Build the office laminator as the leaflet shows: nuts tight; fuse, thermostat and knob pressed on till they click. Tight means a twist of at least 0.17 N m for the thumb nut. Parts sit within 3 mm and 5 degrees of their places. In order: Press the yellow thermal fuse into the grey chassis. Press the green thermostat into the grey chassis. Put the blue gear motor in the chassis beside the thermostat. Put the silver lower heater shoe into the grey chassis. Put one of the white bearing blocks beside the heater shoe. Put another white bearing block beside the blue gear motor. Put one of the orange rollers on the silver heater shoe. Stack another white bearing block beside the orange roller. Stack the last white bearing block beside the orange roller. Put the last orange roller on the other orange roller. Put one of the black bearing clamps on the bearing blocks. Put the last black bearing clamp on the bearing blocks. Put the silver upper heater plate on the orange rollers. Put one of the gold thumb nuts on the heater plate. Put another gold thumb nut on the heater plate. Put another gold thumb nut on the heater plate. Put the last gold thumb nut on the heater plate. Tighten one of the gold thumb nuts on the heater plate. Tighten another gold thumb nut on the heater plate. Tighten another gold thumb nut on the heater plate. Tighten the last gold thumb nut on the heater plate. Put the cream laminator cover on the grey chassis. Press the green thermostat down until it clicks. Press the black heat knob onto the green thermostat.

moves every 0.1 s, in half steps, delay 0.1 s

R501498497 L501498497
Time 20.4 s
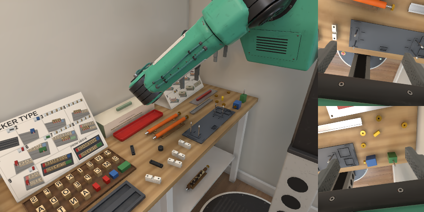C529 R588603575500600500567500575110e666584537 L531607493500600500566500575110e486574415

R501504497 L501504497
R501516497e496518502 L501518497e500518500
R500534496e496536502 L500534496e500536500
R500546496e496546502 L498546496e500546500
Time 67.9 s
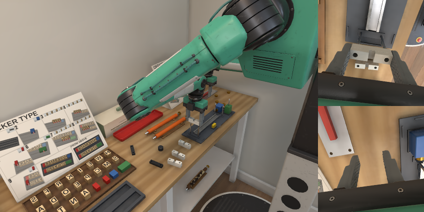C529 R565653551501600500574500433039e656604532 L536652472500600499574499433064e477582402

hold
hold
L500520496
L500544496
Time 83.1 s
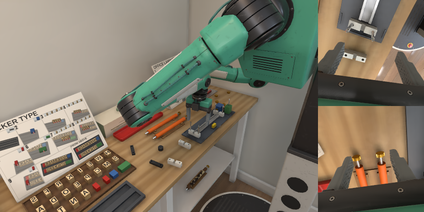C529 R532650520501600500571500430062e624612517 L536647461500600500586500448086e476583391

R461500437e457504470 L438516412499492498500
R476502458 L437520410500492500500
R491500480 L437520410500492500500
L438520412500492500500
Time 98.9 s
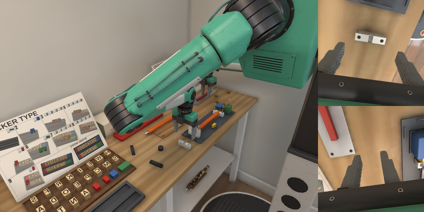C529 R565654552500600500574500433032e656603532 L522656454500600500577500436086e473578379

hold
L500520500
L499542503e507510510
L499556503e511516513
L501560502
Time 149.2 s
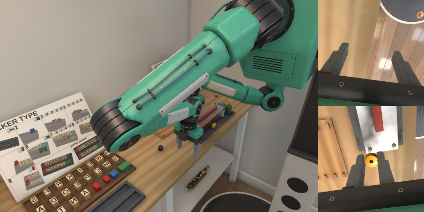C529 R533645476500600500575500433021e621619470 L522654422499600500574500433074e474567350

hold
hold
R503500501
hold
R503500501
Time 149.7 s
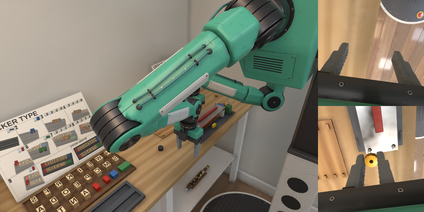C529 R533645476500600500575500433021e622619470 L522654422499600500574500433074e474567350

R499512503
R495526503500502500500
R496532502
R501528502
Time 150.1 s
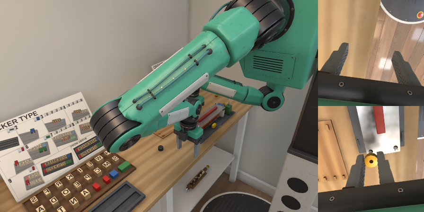C529 R532649477501600500574500433021e622619470 L522654422499600500574500433074e474567350

R503516501
hold
hold
hold
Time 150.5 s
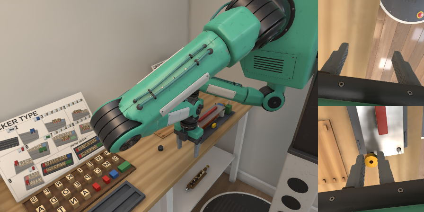C529 R532651477500600500574500433021e622619470 L522654422499600500574500433074e474567350

R506502504
R509496505
hold
R505498502
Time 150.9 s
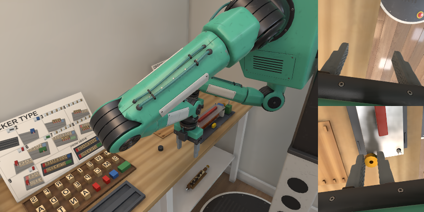C529 R532651477500600500574500433021e622619470 L522654422499600500574500433074e474568350

R504508498
R504516498
hold
hold
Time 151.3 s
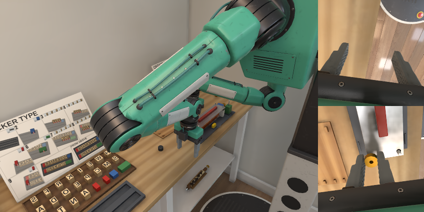C529 R533651477500600500574500433021e623619470 L522654422499600500574501433074e474567350

hold
hold
R503504496
R502496495
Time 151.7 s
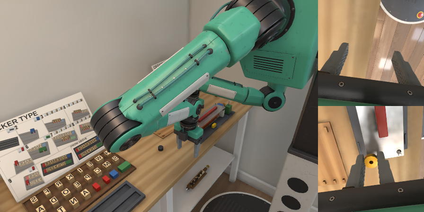C529 R533651477500600500574500433021e623619470 L522654422499600500574500433074e474567350

R500496496
hold
R504506500
R504512500
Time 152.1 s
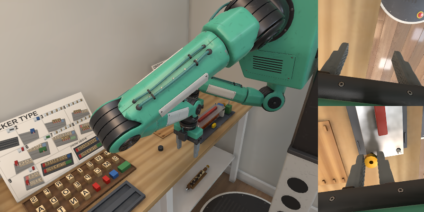C529 R532651477500600500574500433021e622619469 L522654422499600500574500433074e474567350

R504510500
hold
R502500499
Re500500509
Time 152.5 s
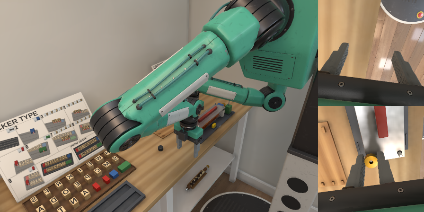C529 R533653477500600500574500433021e623619469 L522654422499600500574500433074e474567350

hold
hold
hold
hold
R502498499500500500514
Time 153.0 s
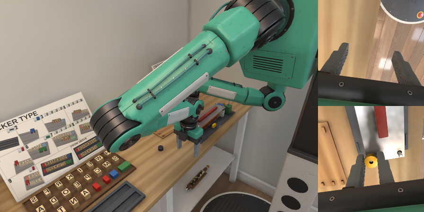C529 R533653477500600500574500433021e623619471 L522654422499600500574500433074e474567350

R502498499500500500511
hold
hold
R504488505
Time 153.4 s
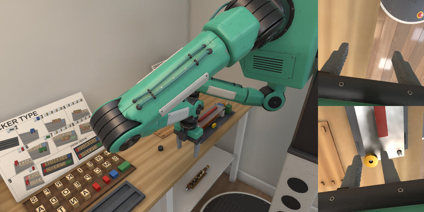C529 R532653477500600500574500433032e623619470 L522654422499600500574500433074e474567350

R508470507
R518462524501500502514
R534468553
R548480577
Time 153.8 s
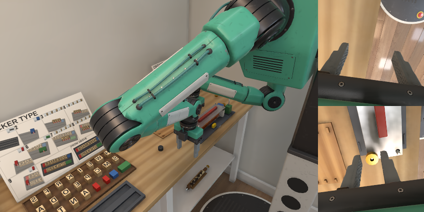C529 R536646482500600501574501433046e625619473 L522654422499600500574500433074e474567350

R555490591e536506552
R556498595e540504556
R556500599e539502554
R555498598e538500551
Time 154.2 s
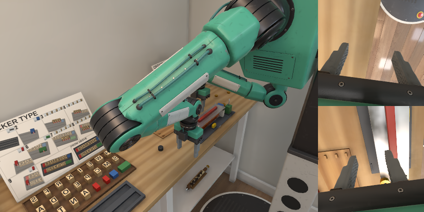C529 R546645500500600500574500433046e634620483 L522654422499600500574500433074e474567350

R555496598e538498551
R555498596e537494549
R553502597e535492550
R553508597e537490549
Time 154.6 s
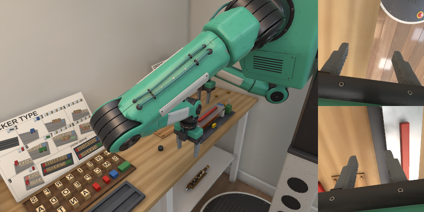C529 R558645523500600500574500433046e642619494 L522654422499600500574500433074e474567350

R556514593
R555520591
R554524594
R550522596
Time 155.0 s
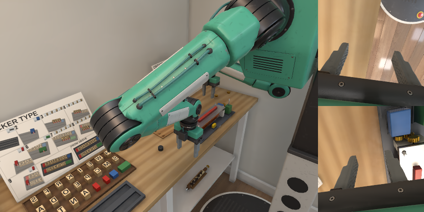C529 R568649541500600500574500433046e650617503 L522654422499600500574500433074e474567350

R550518596500498500500e526484550
R552516595e526482550
R554514594e524480546
R555512591e521480543
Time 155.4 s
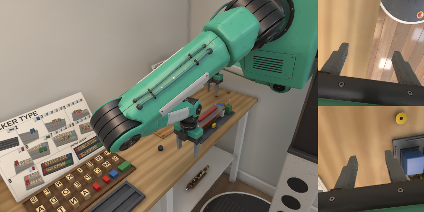C529 R578653562500600500575500433046e656613512 L522654422499600499574500433074e474567350

R556512593e519478544
R549512585
R538510566
R523508540
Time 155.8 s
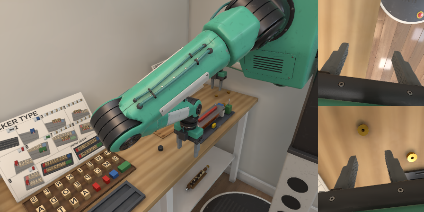C529 R589656581500600500575500433046e659609520 L522654422499600499574500433074e474567350

R512502516
hold
R501498497
hold
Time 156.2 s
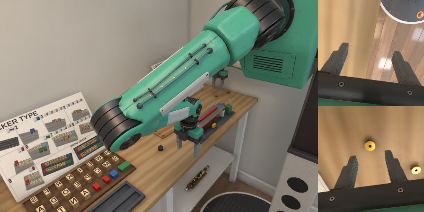C529 R591657584500600500575500433046e659609521 L522654422499600499574500433074e474567350

hold
hold
R498498496
hold
hold
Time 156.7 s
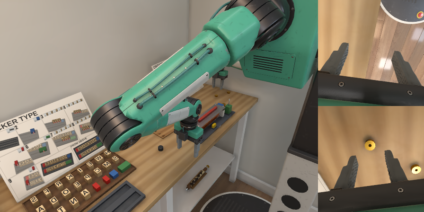C529 R590657584500600500575500433046e659609521 L522654422499600499574500433074e474567350

hold
R503518501500500500503
R502540504
R502556504499500498496
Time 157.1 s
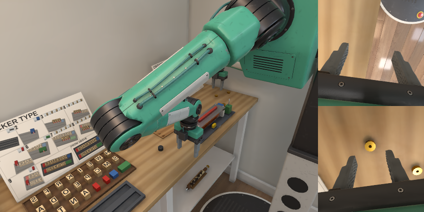C529 R590661584500600500575500433049e658609520 L522654422499600499574500433074e474567350

R500560504
R501552502
R499536498
R501518497
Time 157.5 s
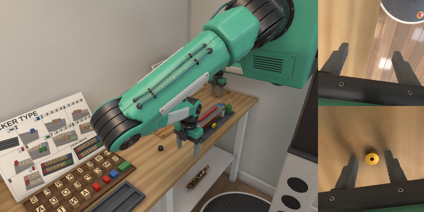C529 R590672585501600499575499433045e656610520 L522654422499600499574500433074e474567350

hold
hold
R502498499503500501466
hold
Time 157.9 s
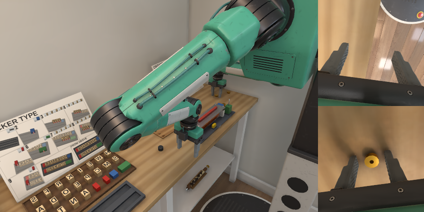C529 R590673585500600500575500433044e656611519 L522654422499600499574500433074e474567350

R502498499500500500500
hold
hold
hold
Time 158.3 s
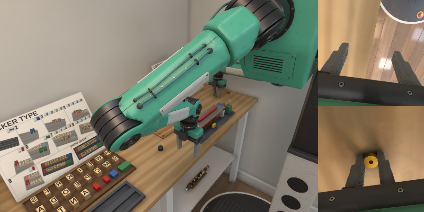C529 R590673585501600500575500433022e656611519 L522654422499600499574500433074e474567350

R503470496 L485498483
R503446492 L471498467
R496438478 L468500462
R486448458e507502492 L475502466
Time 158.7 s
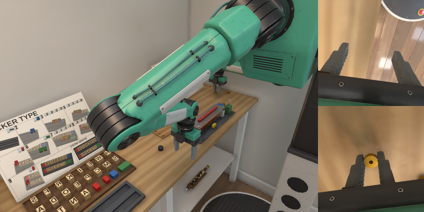C529 R590664583500600500575500433022e658610519 L517654417499600499574500433074e474562344

R473458435e502508481 L483500479
R465466417e496514469 L494500492
R460468406e490518460
R460470402e486518458
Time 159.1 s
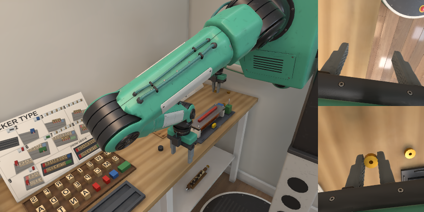C529 R583656567500600500575500433022e658613513 L515654414499600499574500433074e474560341

R459472400e482518458
R457472401e478516458
R457472401e474516459
R457472401e469514459
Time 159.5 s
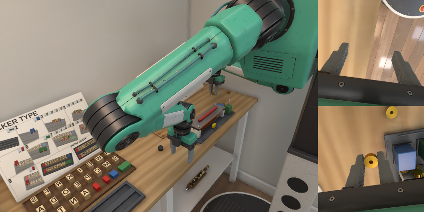C529 R574651545500600500575500433022e654616503 L515654414499600500574500433074e474560341

R460478402e469514457
R460484402e470512455
R456492399e466512452
R454494398e463510451
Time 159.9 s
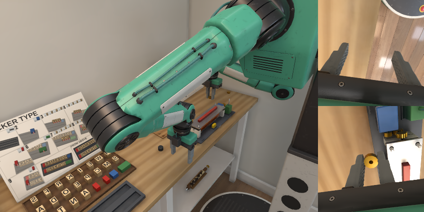C529 R564647524501600500575500433022e648619493 L515654414499600499574500433074e474560341

R455496397e464508448
R460496397e469506448
R464498397e471504448
R465500399e471502448
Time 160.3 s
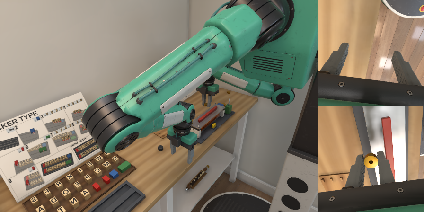C529 R554647499501600500575500433022e641621482 L515654414499600500574500433074e474560341

R463502400e469500448
R459502400e466498447
R459502400500502500500e464496448
R461498405e465494450
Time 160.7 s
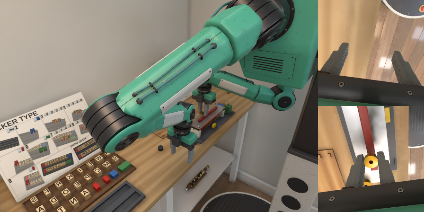C529 R546647481501600501574500433022e634620471 L515654414499600500574500433074e474560342

R470498423e472494460
R479498446
R491498471
hold
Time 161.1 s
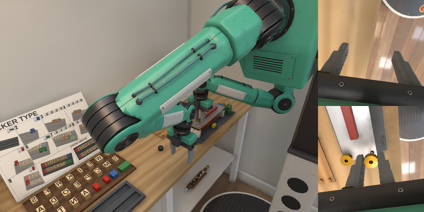C529 R541647468501600501574500433022e630619464 L515654414499600500574500433074e474560342

hold
hold
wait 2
R503500501
R504500503
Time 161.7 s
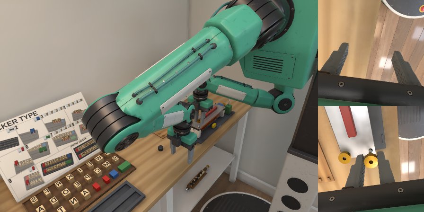C529 R541647468501600500574500433022e630619464 L515654414499600500574500433074e474560342

hold
hold
hold
R502512499
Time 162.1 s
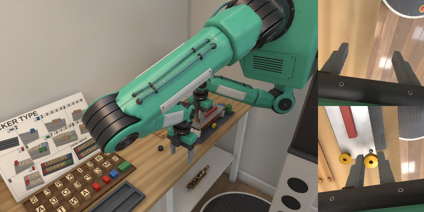C529 R541647468501600500574500433022e630619464 L515654414499600500574500433074e474560342

R500524500499498503500
R498528501
R500524500
R502514499
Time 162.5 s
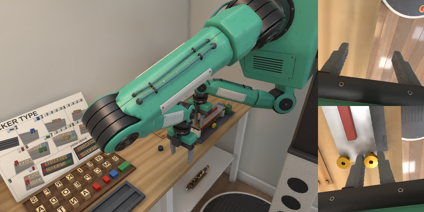C529 R541652468500600500575500433021e631619464 L515654414499600500574500433074e474560342

hold
hold
R504500500
R507494501
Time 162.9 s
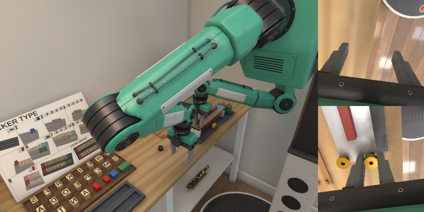C529 R541652468500600500575500433021e631619464 L515654414499600500574500433074e474560342

hold
R504496500
R503504501
R503512501
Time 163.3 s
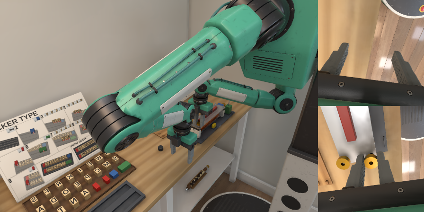C529 R541652469500600500575500433021e632619464 L515654414499600500574500433074e474560342

R503510501
hold
hold
R503498501500500500515
R503498501500500500511
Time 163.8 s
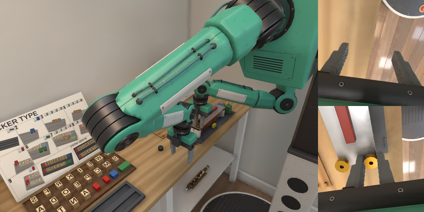C529 R541654469500600500575500433029e632619464 L515654414499600500574500433074e474560342

hold
hold
R502496499
R504478503e495500507
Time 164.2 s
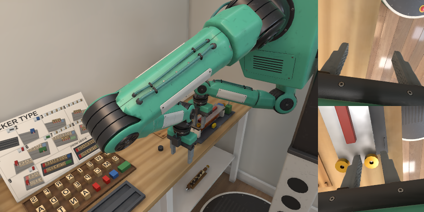C529 R541653469500600500575500433032e632619464 L515654414499600500574500433074e474560342

R507460510500500500514e494502510
R522460536e505504520
R539472563e522506532
R554484585502500499500e538506542
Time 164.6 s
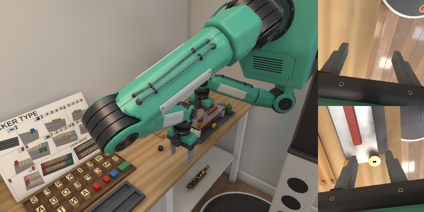C529 R545646476500600500575500433046e634620468 L515654414499600500574500433074e474560342

R563492594e545504547
R564496598e548502550
R564498596502500499500e546500551
R558502594e544498550
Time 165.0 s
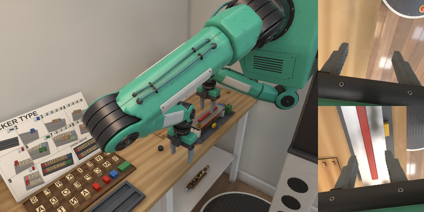C529 R558645496500600501575500434046e644620479 L515654414499600500574500433074e474560342

R554504594e541494549
R554504594502500499500e538492548
R556502590503500496500e539492545
R557502588e540490543
